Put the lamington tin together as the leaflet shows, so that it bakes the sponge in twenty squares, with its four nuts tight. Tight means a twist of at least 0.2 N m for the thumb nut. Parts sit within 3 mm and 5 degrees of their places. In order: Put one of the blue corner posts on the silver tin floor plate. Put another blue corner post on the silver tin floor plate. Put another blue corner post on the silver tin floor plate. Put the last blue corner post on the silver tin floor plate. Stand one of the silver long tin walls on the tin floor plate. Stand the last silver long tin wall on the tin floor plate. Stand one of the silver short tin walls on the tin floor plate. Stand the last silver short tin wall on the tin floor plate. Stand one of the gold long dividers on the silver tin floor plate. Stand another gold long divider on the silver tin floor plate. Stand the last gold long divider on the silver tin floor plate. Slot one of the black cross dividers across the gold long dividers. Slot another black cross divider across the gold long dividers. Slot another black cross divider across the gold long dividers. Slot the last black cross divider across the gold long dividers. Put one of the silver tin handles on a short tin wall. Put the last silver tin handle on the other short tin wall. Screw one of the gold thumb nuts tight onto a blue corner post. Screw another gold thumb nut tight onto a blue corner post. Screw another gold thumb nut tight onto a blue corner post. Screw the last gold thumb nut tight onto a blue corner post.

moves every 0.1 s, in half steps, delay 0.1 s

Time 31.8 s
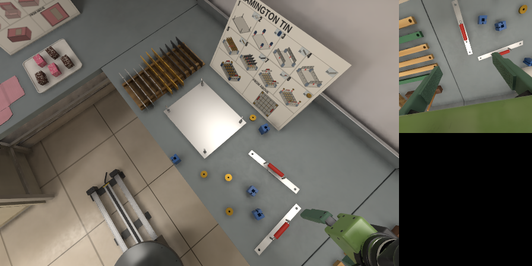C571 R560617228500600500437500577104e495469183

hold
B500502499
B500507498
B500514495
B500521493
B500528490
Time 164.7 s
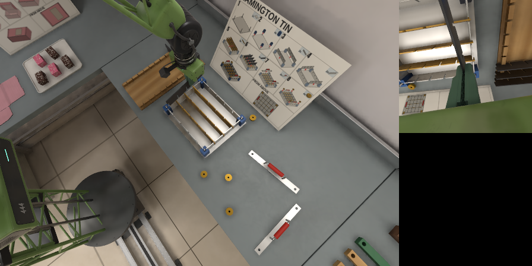C571 R479647347500600500430500571002e422491309

R520518471500510500500
R512528481
R506534491
R502534499
R500530500
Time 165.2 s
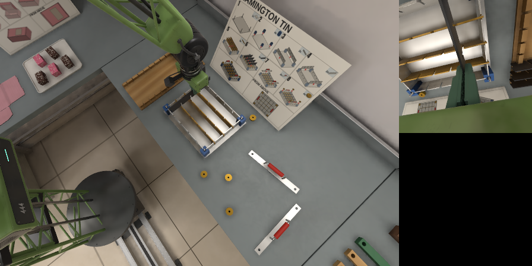C571 R483654342500600500435500576002e428495307

R498520501
R500512500
R500506500
hold
hold
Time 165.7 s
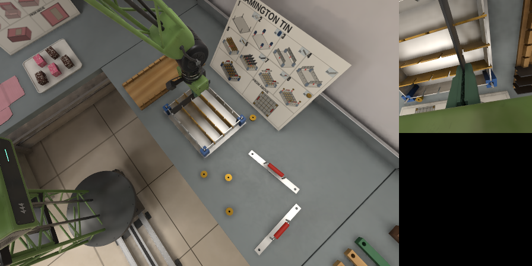C571 R482658342500600500435500576002e429497308

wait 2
R500502500
R500506500
R500510500
R499510498
R499512498
R500514500
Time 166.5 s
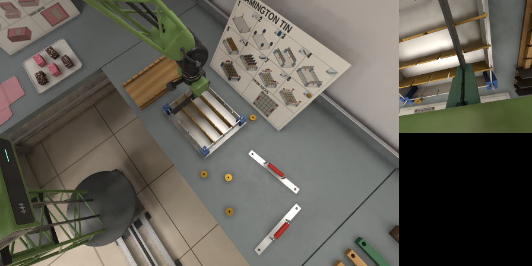C571 R482659342500600500435500576002e430499308

R500514500
R500514500
R500512500
R502512499
R500510500
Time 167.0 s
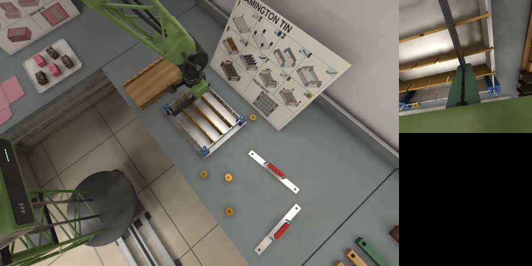C571 R482663342500600500435500576002e432502309

R500508500
R498508501
R500506500
R500504500
hold
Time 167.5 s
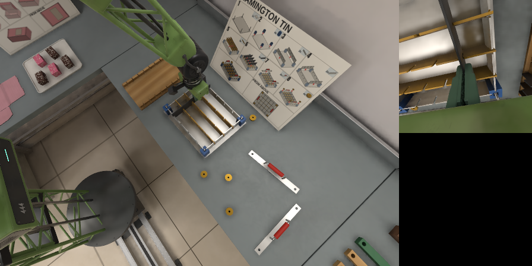C571 R482665342500600500435500576002e432503310

hold
hold
R500504500
R500508500
R500512500
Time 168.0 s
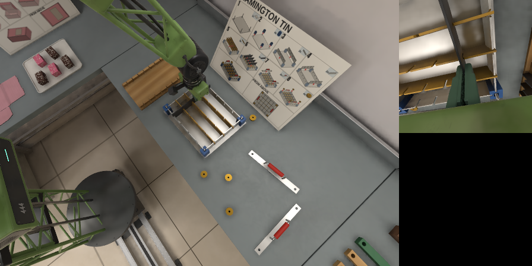C571 R482666342500600500435500576002e433504310

R500512500
R500510500
R500508500
R500506500
R500504500
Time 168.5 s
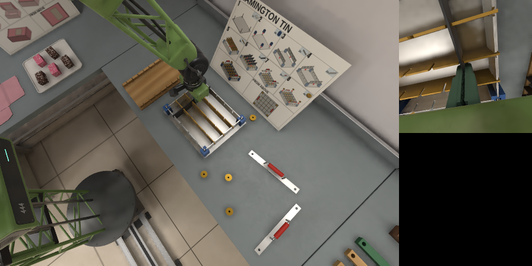C571 R482669342500600500435500576002e434505311

R500502500
hold
hold
R500500500500502500514
R500500500500502500511
R500500500500500500500
